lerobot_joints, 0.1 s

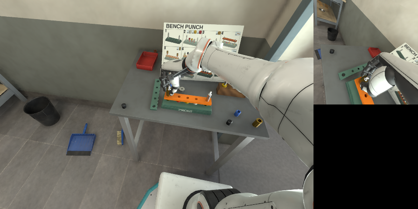R joints -15 -9 122 17 41 -53, 511 207 100, 0 2 -100, 77 64 2, 15, tips 21 48 176, 33 84 178, 8 85 177, -15 61 80, -31 59 72. Torso joints 376. Base. Camera 16 171 597, 62 12 -78, 19 -98 0
{"j1.pos": -15.4, "j2.pos": -9.4, "j3.pos": 122.3, "j4.pos": 16.8, "j5.pos": 40.7, "j6.pos": -52.5, "grip.pos": 11, "thumb_x.pos": 20.9, "thumb_y.pos": 47.7, "thumb_z.pos": 175.9, "index_x.pos": 33.5, "index_y.pos": 83.5, "index_z.pos": 178.0, "middle_x.pos": 8.4, "middle_y.pos": 85.1, "middle_z.pos": 177.2, "ring_x.pos": -14.7, "ring_y.pos": 61.4, "ring_z.pos": 79.7, "little_x.pos": -31.1, "little_y.pos": 59.2, "little_z.pos": 72.3, "t1.pos": 376.4, "forward.pos": 0.0, "left.pos": 0.0, "turn_left.pos": 0.0}

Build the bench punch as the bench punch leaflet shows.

{"j1.pos": -15.3, "j2.pos": -9.3, "j3.pos": 122.8, "j4.pos": 17.5, "j5.pos": 40.0, "j6.pos": -53.0, "grip.pos": 0, "thumb_x.pos": 22.2, "thumb_y.pos": 58.0, "thumb_z.pos": 173.2, "index_x.pos": 32.3, "index_y.pos": 77.5, "index_z.pos": 176.1, "middle_x.pos": 8.2, "middle_y.pos": 81.4, "middle_z.pos": 175.9, "ring_x.pos": -15.1, "ring_y.pos": 61.9, "ring_z.pos": 79.3, "little_x.pos": -30.2, "little_y.pos": 58.8, "little_z.pos": 72.3, "t1.pos": 376.5, "forward.pos": 0.0, "left.pos": 0.0, "turn_left.pos": 0.0}
